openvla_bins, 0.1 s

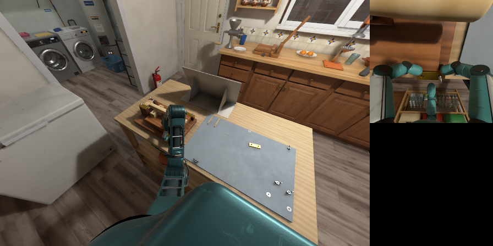R -76 72 717, -2 69 72, 49 64 -60, 41, tips 0 -29 136, 25 14 137, -25 14 136. Base. Head -56 48. Camera 647, 0 -67 -74

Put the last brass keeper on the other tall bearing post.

128 126 126 128 128 128 71 128 128 128 128 128 128 128 128 128 128 128 128 128 128
